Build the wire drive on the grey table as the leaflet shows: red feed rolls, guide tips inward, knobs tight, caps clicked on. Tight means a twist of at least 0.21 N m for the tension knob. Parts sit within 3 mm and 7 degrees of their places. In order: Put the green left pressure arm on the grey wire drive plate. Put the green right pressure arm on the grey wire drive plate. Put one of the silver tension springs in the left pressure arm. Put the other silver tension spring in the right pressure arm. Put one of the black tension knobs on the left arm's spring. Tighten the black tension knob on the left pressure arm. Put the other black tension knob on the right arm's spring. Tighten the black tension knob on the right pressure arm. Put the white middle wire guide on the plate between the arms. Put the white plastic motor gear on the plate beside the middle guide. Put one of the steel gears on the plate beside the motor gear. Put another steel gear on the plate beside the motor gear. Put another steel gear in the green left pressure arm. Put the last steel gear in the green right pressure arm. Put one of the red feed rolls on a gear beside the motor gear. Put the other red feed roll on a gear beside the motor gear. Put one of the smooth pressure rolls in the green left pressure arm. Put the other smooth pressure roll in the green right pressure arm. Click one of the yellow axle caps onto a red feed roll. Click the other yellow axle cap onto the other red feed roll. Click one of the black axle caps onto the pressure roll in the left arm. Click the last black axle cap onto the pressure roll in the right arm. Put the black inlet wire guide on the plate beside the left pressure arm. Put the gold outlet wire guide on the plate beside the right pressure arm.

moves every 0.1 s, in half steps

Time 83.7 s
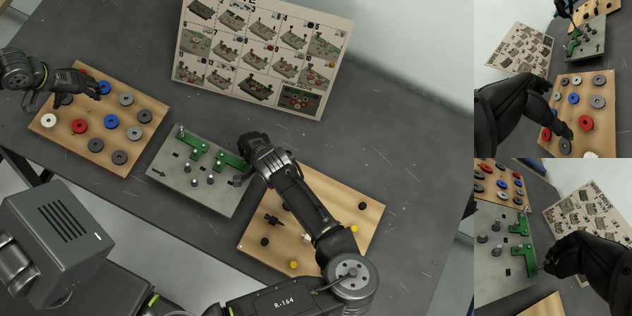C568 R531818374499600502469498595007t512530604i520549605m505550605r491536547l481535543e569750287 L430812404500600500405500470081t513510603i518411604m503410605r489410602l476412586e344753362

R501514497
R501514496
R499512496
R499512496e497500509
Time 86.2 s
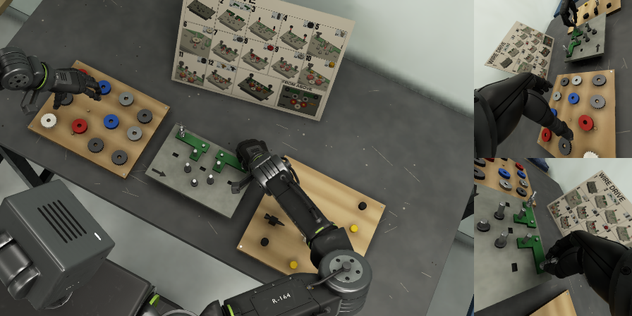C568 R531829374499600502469498595007t513530605i520549605m505550605r491536548l482535544e567755289 L430812404500600500405500470081t513510603i518411604m503410605r489410602l476412586e344753362

hold
Rt500510497m499494497
Rt500511496i500497499m499493497l500500499
Rt500512496i500496499
hold
Rt500507498i499498499m500496498
Rt500501500i499500500m500499500
Rt500499500i500501500m500501500
Rt500498500i500502500m500502500
Rt500498500i500502500m500502500
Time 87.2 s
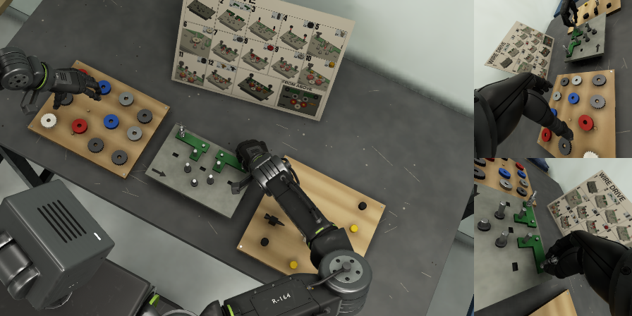C568 R531829374499600502469498595010t513528605i520551605m505552605r491536547l482535543e567755289 L430812404500600500405500470081t513510603i518411604m503410605r489410602l476412586e344753362

Rt500497500i500503500m500503500
Rt500495500i500504500m500504500r500500501l500499502
Rm500503500r500497503l500498505
Rr500498505l500499503
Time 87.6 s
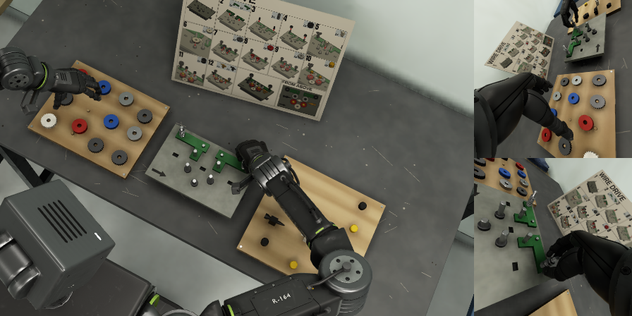C568 R531829374499600502469498595019t513524605i520555605m505556605r491534550l482533546e567755289 L430812404500600500405500470081t513510603i518411604m503410605r489410602l476412586e344753362

Rm501500500r500500504
R499492498r500500503l501500501
R499476498
R505454494501498502500t500496500i499504500m500504500r500500502l500500501
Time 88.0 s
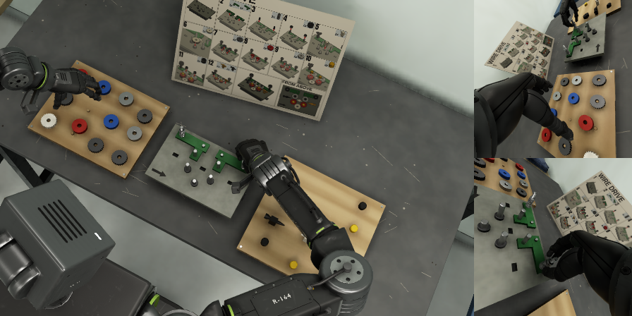C568 R531828374499600502469498595020t513523605i520556605m506556605r491534553l482533547e568754289 L430812404500600500405500470081t513510603i518411604m503410605r489410602l476412586e344753362

R517430486501492502500t500490500i499510500m500510500r500500502l500500501
R537426471500486500500i500509500l500500501
R564444450500480500500l500500501
R586474433500478500500l500500501
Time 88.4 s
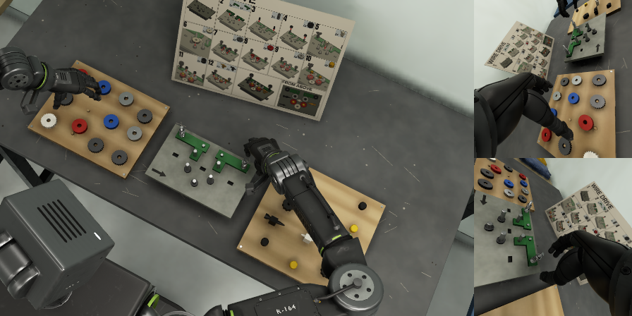C568 R538817369499600502462498593039t513514605i520565605m506565605r491534555l482533549e570749282 L429812404500600500405500470081t513510603i518411604m503410605r489410602l476412586e344753362

R600500424500478500500e516502417
R598520425500480500500l501500501
R588538434500480500500
R571552446500480500500
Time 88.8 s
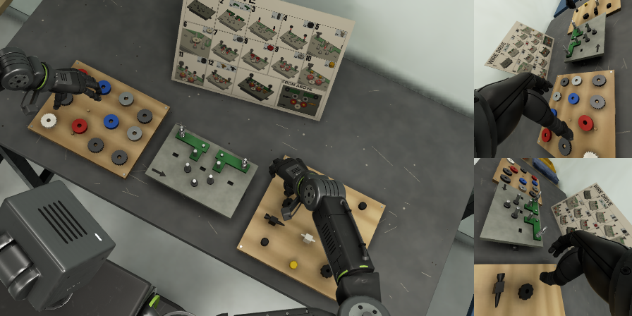C568 R553821358499600502452497587039t513513605i520565605m506565605r491534555l482533549e572751269 L430812404500600500405500470081t513510603i518411604m503410605r489410602l476412586e344753362

R552560460500478500500l500499501
R535564472500480500500
R519560481500480500500
R509550489500482500500
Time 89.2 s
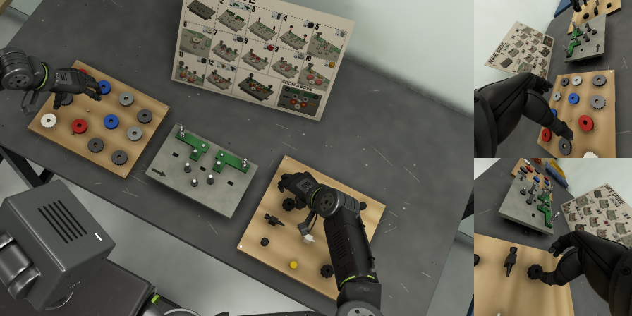C568 R559831353498600502442497581039t513513605i520565605m506565605r491534555l482532550e572756267 L430812404500600500405500470081t513510603i518411604m503410605r489410602l476412586e344753362

R504538492
R501526497
R499518498
hold
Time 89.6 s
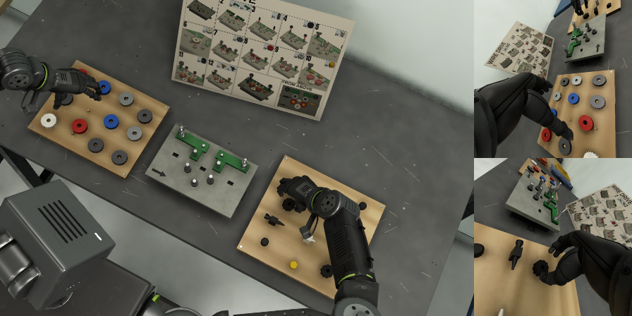C568 R560836353498600502439497579039t513513605i520565605m506565605r491534555l482532550e571760269 L430812404500600500405500470081t513510603i518411604m503410605r489410602l476412586e344753362

R499504498
hold
hold
hold
R499510498
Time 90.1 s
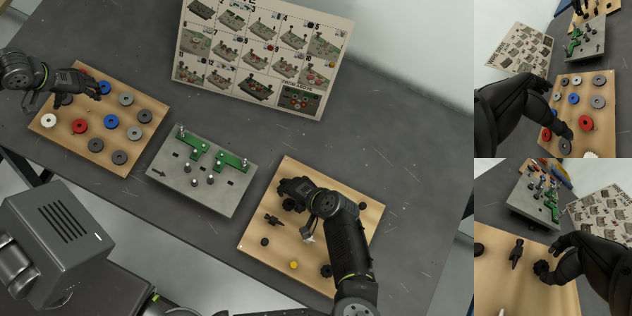C568 R560836353498600502439497579039t513513605i520565605m506565605r491534555l482532550e571760269 L430812404500600500405500470081t513510603i518411604m503410605r489410602l476412586e344753362

R499520498
R499532498
R499534498
R499530498
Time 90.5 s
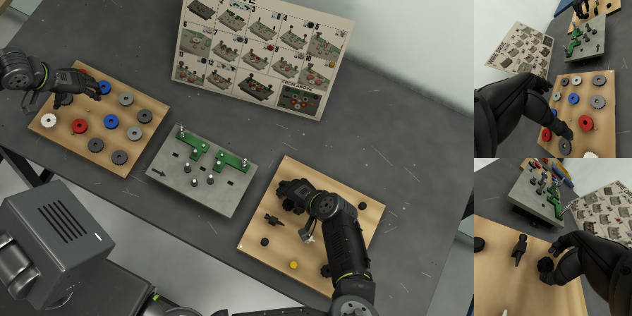C568 R560841353498600502439497579039t513513605i520565605m506565605r491534555l482532550e571762271 L430812404500600500405500470081t513510603i518411604m503410605r489410602l476412586e344753362

R499522498
R499512498
hold
hold
Rt500503500i500497500m500497500
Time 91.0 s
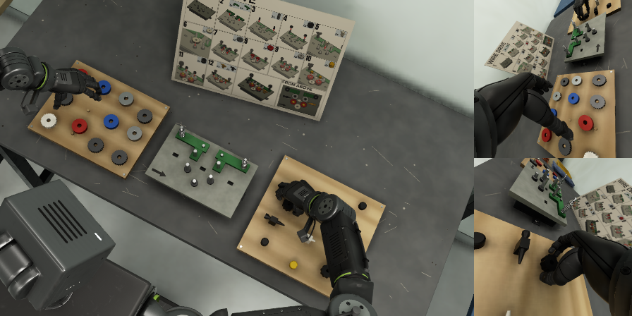C568 R560844353498600502439497579039t513513605i520565605m506565605r491534555l482532550e570764271 L430812404500600500405500470081t513510603i518411604m503410605r489410602l476412586e344753362

Rt500509500i500492500m500492500
Rt500503500i500496500m500496500
Rt500506499i499498500m500498500r500500499l500501499
Rt500502500i500499500m500498500r501500500
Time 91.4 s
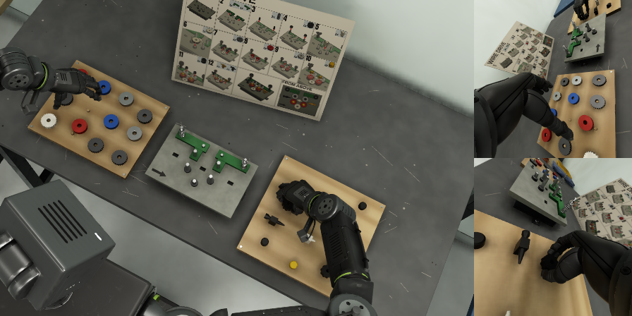C568 R560844353498600502439497579028t513519605i520560605m506560605r491534555l482533550e570764271 L430812404500600500405500470081t513510603i518411604m503410605r489410602l476412586e344753362

Rt500504500i500496500m500495500r500500501l501500500
Rt500499500i500496500m499500500r500500501
Ri500496500m500501500
Rt500506499i500499500m500497499r500500499
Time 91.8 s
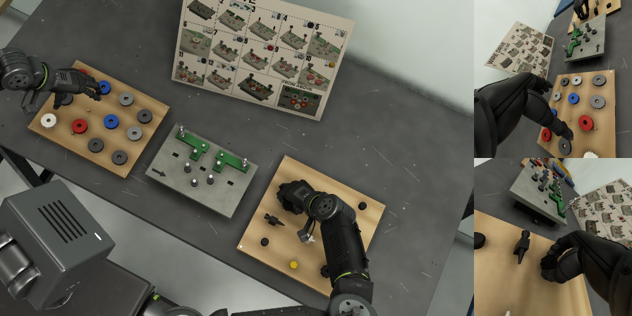C568 R560844353498600502439497579027t513518605i520557605m505559605r492534556l483533550e570764271 L430812404500600500405500470081t513510603i518411604m503410605r489410602l476412586e344753362

Rt501513497i500498499m500494498r500500498l500500498
Rt501510498m500495499r500500497
Rt501509498i499497499l500500498
Rt501509498i499496499m500495498r500500498l501500498
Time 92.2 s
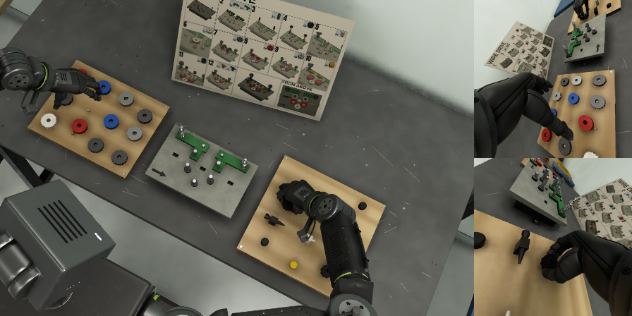C568 R560844353498600502439497579024t513521604i520558605m505559605r492534553l482533548e570764271 L430812404500600500405500470081t513510603i518411604m503410605r489410602l476412586e344753362

Rm500494498r500500498
Rt500510498r500500498l500500498
Rr500500498l500500498
Rr500500498
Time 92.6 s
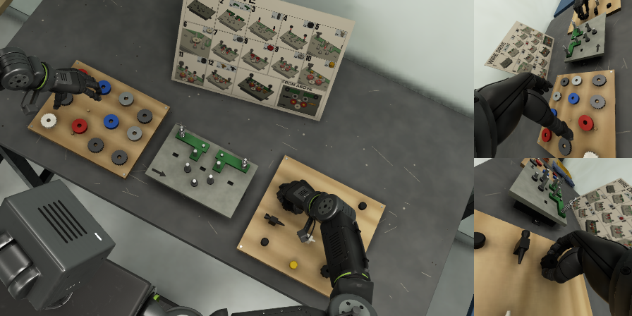C568 R560844353498600502439497579024t513521604i520558605m505558605r492533551l482533546e570764271 L430812404500600500405500470081t513510603i518411604m503410605r489410602l476412586e344753362

R497490499t501511497i499495499r500500498l500501498e502488506
R497472499r500501498e504480501
R496444501500496500500
R490416503500490500500m500494498l500501499
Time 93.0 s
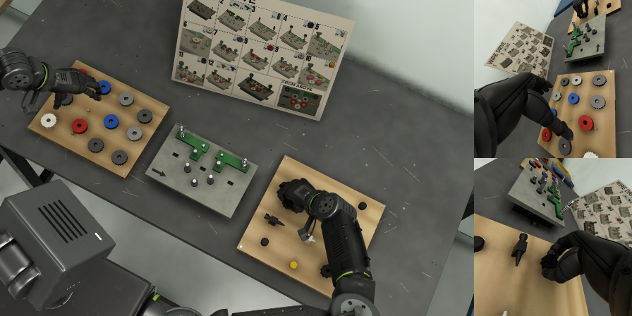C568 R560840353498600502438497579024t513521604i520558605m505558605r492534549l482534544e571761271 L430812404500600500405500470081t513510603i518411604m503410605r489410602l476412586e344753362

R478396511500484500500t500512497r499501499
R459388521500480500500t500513497i500494499m499493498
R440394536500478500500
R421408548500478500500t501513497r500501499e497468549
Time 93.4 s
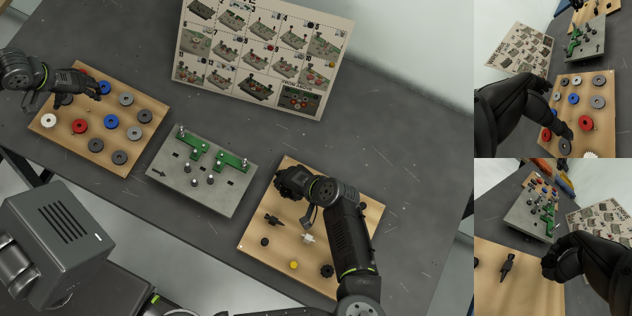C568 R554823356498600502431497572023t512522604i520557605m505558605r491535548l482535543e572755271 L430812404500600500405500470081t513510603i518411604m503410605r489410602l476412586e344753362

R407428557498478501500e491472566
R397446560498478501500e486474582
R390464564500478500500
R386476565500478500500
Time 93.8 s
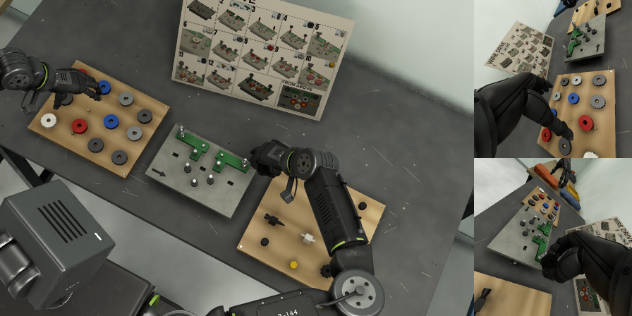C568 R538813366498600501422498563023t512522604i520557605m505558605r492536547l482535543e570751283 L430812404500600500405500470081t513510603i518411604m503410605r489410602l476412586e344753362

R385486568500478500500
R384494566501480502500
R386498565503480501500e451506597
R386500565503480501500e443508598
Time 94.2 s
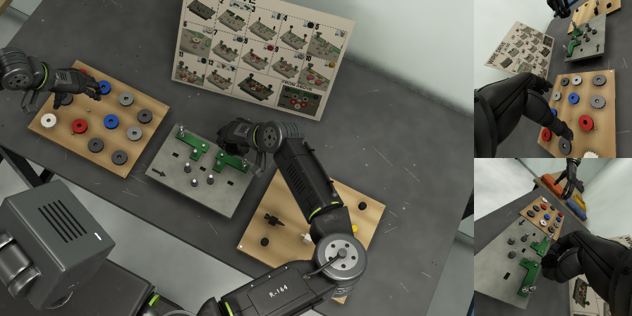C568 R520812378498600500415498553023t512522604i520557605m504558605r492536547l482535543e564751299 L430812404500600500405500469081t513510603i518411604m503410605r489410602l476412586e344753361

R392502563502478499500e437508593
R399506557502478499500e433516588
R409508552503478501500e434516577
R422508546503480501500
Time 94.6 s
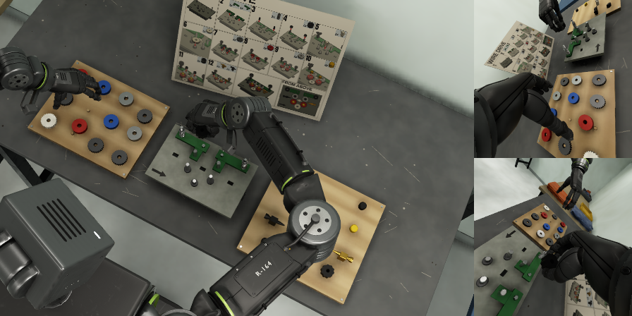C568 R502812388498600500409498542023t512522604i520557605m504558605r492536547l482535543e553753314 L429812404500600500405500470081t513510603i518411604m503410605r489410602l476412586e344752362

R436512537503480501500
R450516528500480500500
R466520517500482500500
R480522509
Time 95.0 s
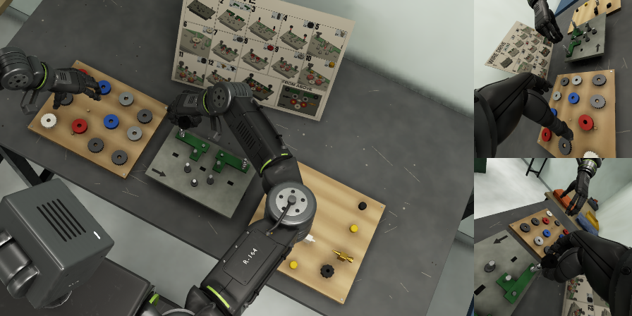C568 R493815394498600500405498531023t512522604i520557605m504558605r492536547l482535543e544756322 L429812404500600500405500469081t513510603i518411604m503410605r489410602l476412586e344752362

R492518502
R499514498
R501508496
R501502496502500499500
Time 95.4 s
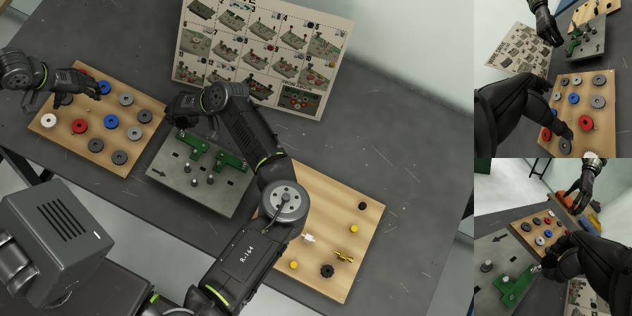C568 R492818395497600500404498529023t512522604i520557605m504558605r492536547l482535543e542759323 L430812404500600500405500470081t513510603i518411604m503410605r489410602l476412586e344752362

hold
Ri498493498m501493497r500501500
hold
hold
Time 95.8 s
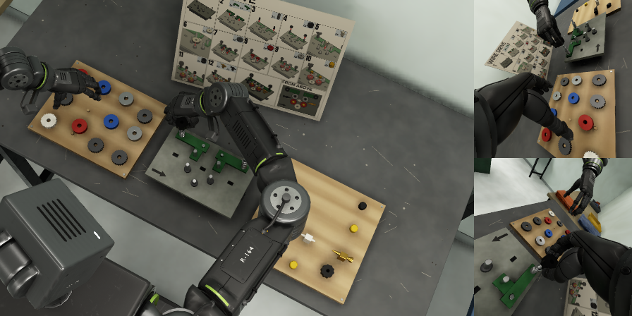C568 R492818395498600500404498529023t512522604i520557605m505558605r492536547l482535543e542759323 L429812404500600500405500470081t513510603i518411604m503410605r489410602l476412586e344752362

hold
hold
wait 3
R501502496
R501506496
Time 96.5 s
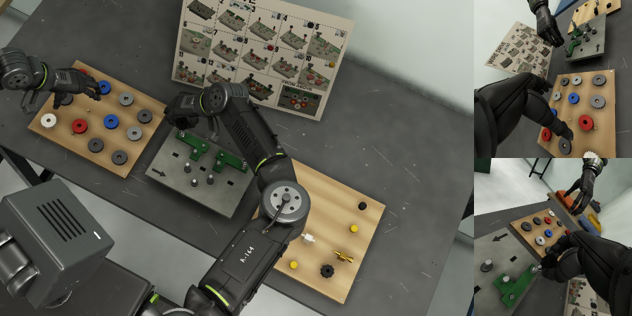C568 R492818395498600501404498529023t513521604i519557605m506558605r492536547l482535543e542759323 L429812404500600500405500470081t513510603i518411604m503410605r489410602l476412586e344752362

R501510496501500502500
R501510496
R501510496
R501512496
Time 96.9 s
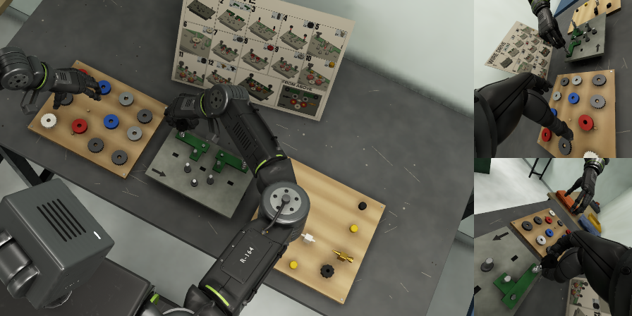C568 R492820395497600501404497529023t513521604i519557605m506558605r492536547l482535543e542760323 L430812404500600500405500470081t513510603i518411604m503410605r489410602l476412586e344752362

R501512496
R501512496
R501512497
R501510497
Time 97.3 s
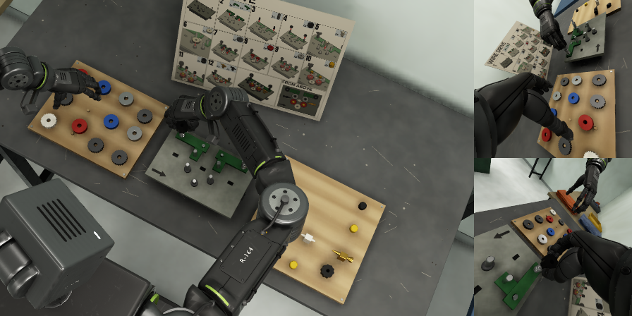C568 R492822395497600501404497529023t513521604i519557605m506558605r492536547l482535543e542761323 L429812404500600500405500470081t513510603i518411604m503410605r489410602l476412586e344752362

hold
hold
hold
R503500497499542498500e522476489
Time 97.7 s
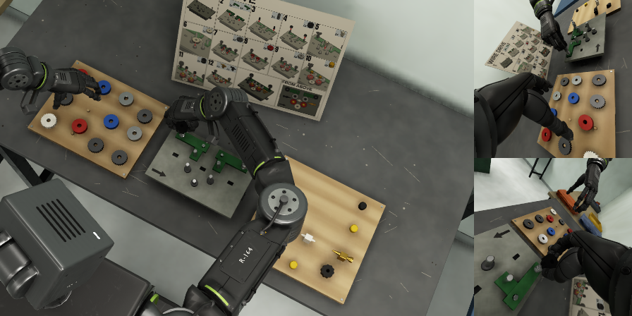C568 R492823395497600501405497530023t513521604i519557605m506558605r492536547l482535543e542762323 L429812404500600500405500470081t513510603i518411604m503410605r489410602l476412586e344752362

R503500497497580499500
R501498496498596501500e530422488
R501498496499586503500e508402504
R501500496501576502500
